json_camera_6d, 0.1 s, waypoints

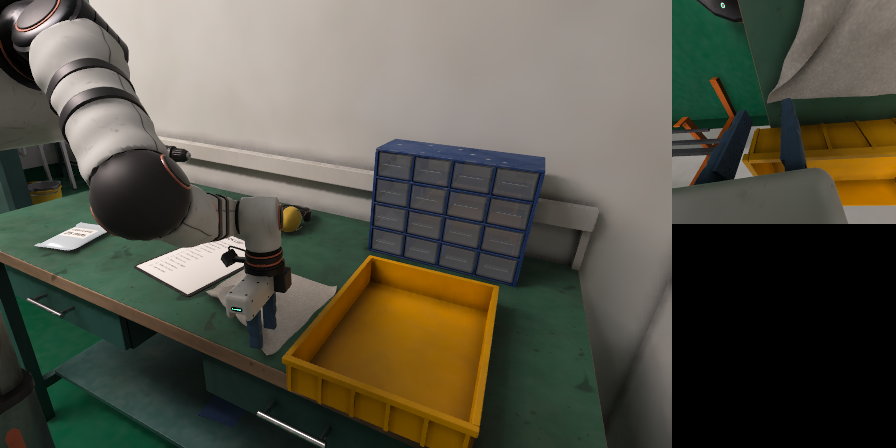R -124 184 712, -1 94 35, 26 -34 90, 46. Camera 1329, 4 -92 -39
{"arm": {"position": [-0.124, 0.184, 0.712], "rotation": [-0.965, -0.098, 0.244, 0.263, -0.340, 0.903], "gripper": 0.046}}

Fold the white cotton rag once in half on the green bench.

{"arm": {"position": [-0.121, 0.188, 0.712], "rotation": [-0.909, -0.162, 0.385, 0.417, -0.323, 0.849], "gripper": 0.046}}
